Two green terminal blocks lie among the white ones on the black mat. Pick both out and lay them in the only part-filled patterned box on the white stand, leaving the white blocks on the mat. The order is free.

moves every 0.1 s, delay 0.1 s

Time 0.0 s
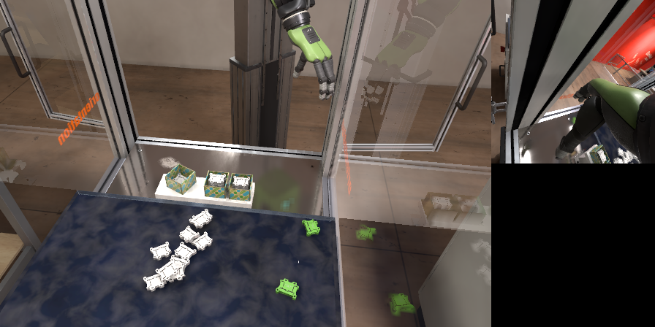C542 R543611451500600500560500420096t515488623i521606624m504606625r487607622e491501455

hold
Rm500498500
Ri498500500m500481499r500489501
Ri496500500m500456485r500458494
Ri495500500m502445462r502437467
Rm502460457r503450448
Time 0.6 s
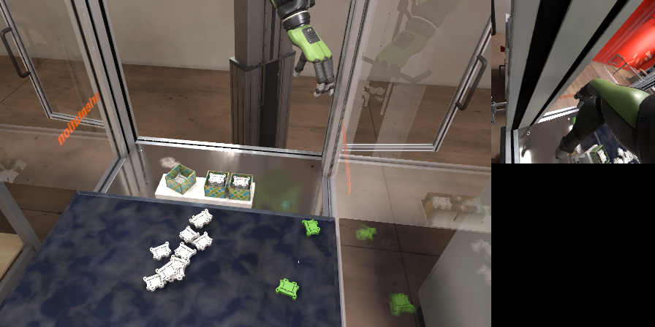C542 R543611451500600500560500420080t515488623i517606624m504560609r488562613e491501455

Ri498500500m502483470r502479458
Rr501497480
Rm500499494r500499493
Rt500501500i500499500m500500495r500500495
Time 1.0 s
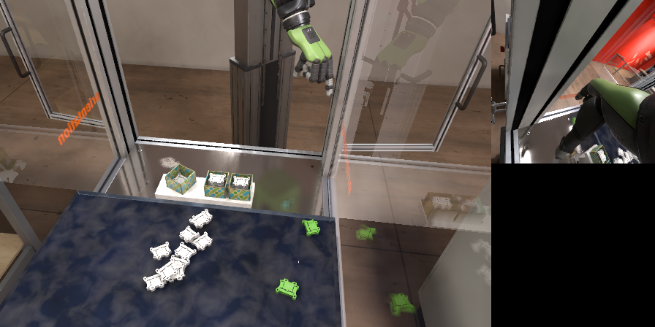C542 R543611451500600500560500420071t515488623i515605624m506543578r490540570e491501455

R500500498t500509501i500491501
R500501496500501500500t500514501i500488501
R500503490500502500500t500515501i500485501
R500504485501503499500t500513500i500486500
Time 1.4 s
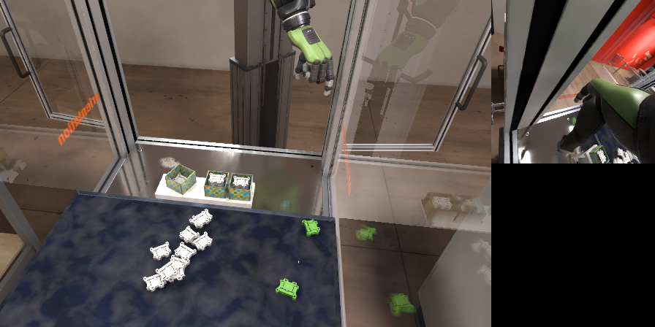C542 R543612449500600500559500419051t515501624i516592625m506544574r490540566e492501455

R500505478501503499500t500513500i500487500
R499506473501504499500t500506500i500496500r500500499
R499506468501505499500t501518499i501485499m500500498r500500497
R498505465501506498500t500503500i500497500m501500500r501500500
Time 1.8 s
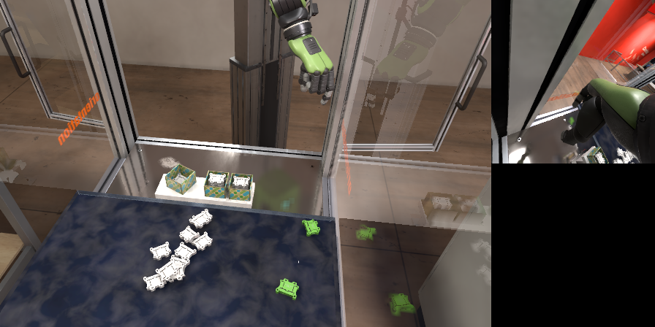C542 R543614438502600502554501416031t515515624i516579625m506544574r490540565e494502454

R498504462501507498500t500503500i500495500m500500501r500500501
R498502459501507498500t499495500i499505500m500500501
R497500457501507498500i499503500
R496497455501507498500
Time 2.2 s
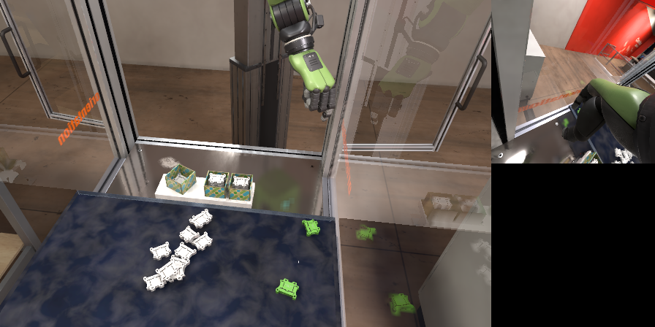C542 R542615421505600504546501411030t515516624i515578625m506544574r490540566e497502453

R496495454500508498500
R496493454500508498500
R496491456501508498500
R496488459501507498500
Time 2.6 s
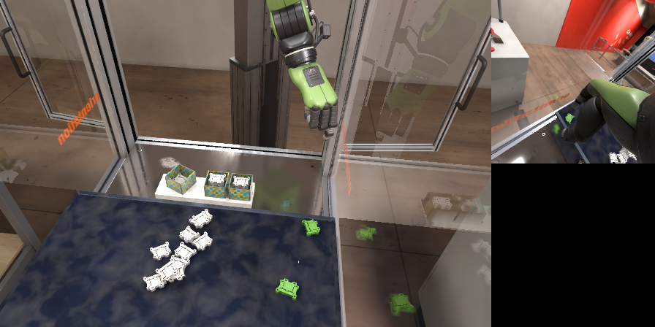C542 R540613403509600504536501407031t515515624i515578625m506544574r490540566e501503452

R497487462500507498500
R498486465500506498500
R498485469500506498500
R498485473500505498500
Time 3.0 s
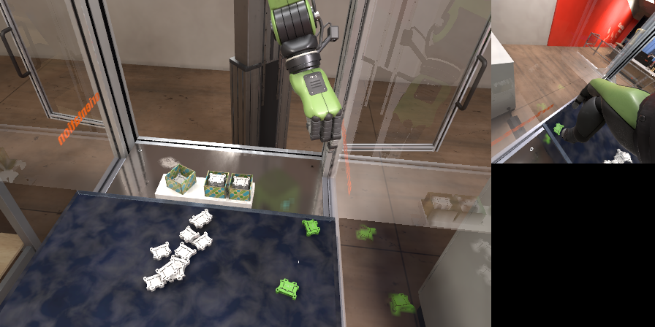C542 R539607388512599504528501404031t515515624i515578625m506544574r490540566e505504452

R498487477500505498500
R498488481500504498500
R499491486500503499500
R500493490
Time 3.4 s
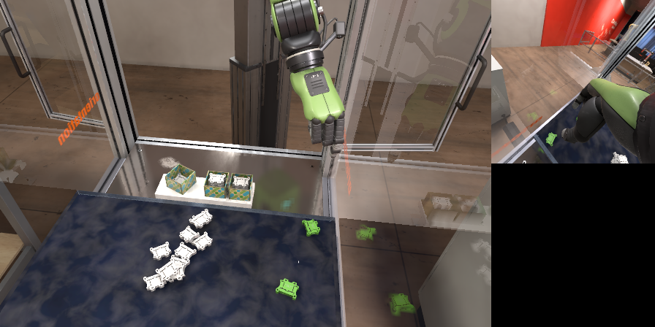C542 R538602380515599504522501402031t515515624i515578625m506544574r490540566e506505451

R500496495
hold
R500500500
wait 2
R500501500
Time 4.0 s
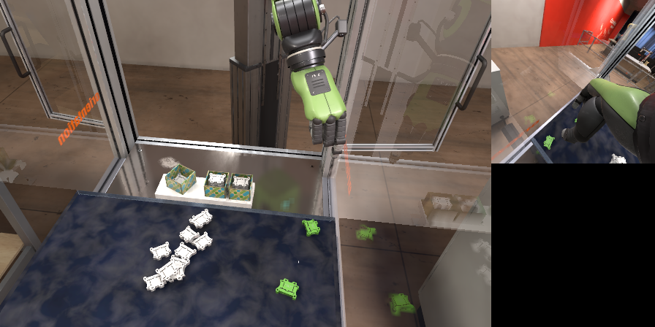C542 R538601379515599504522501402031t515515624i515578625m506544574r490540566e507505451

R500505500e499505500
R500511500e499511500
R500517500e499517500
R500522500e500521500
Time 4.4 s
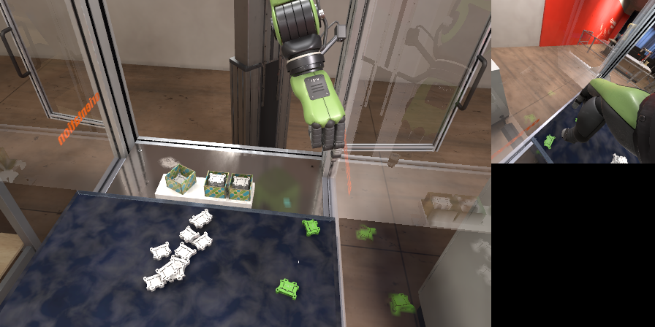C542 R538605379515599504522501402031t515515624i515578625m506544574r490540566e507509451

R500527500e502525499
R500529500e503527499
R501527499e502526499
R501525499e501524500
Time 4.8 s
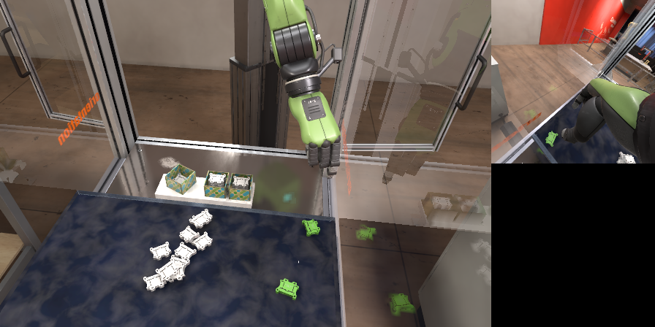C542 R538616379514599504521501402031t515515624i515578625m506544574r490540566e507520451

R500524500e500524500
R500523500e499523500
R500525500e500524500
R500525500e500524500
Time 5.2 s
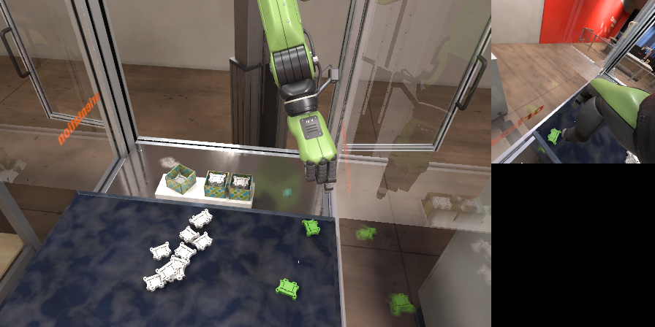C542 R538627379514599504521501402031t515515624i515578625m506544574r490540566e507530451

R500524500500500499500e500523500
R500524500e500523500
R500524500e500523500
R500524500e500523500
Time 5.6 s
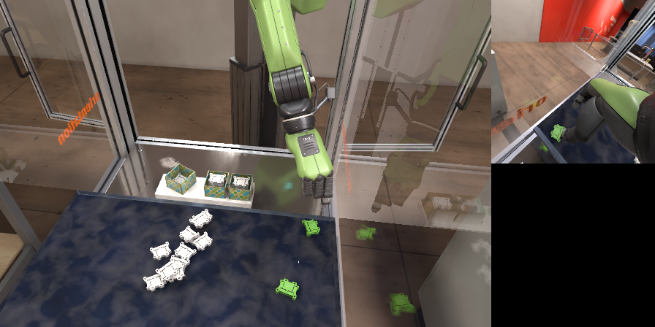C542 R538637379515599504521501402031t515515624i515578625m506544574r490540566e507540451

R500523500e500523500
R500525500e500524500
R500524500e501524500
R500523500e500523500
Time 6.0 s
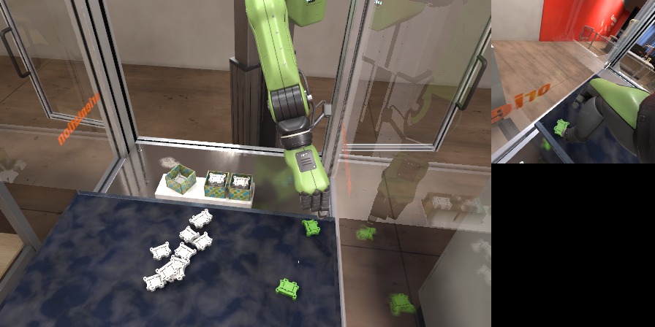C542 R538647379515599504521501402031t515515624i515578625m506544574r490540566e507550451

R500519499e498521501
R500515500e497517501
R500509500e499510501
hold
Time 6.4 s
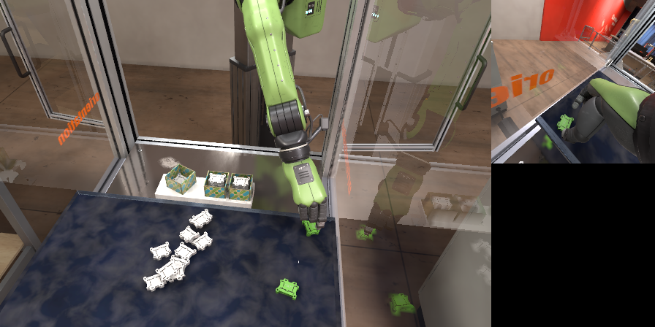C542 R538653378515599504521501402031t515515624i515578625m506544574r490540566e507557451

hold
R501500501
R501504501e500504500
R500511500e500511500
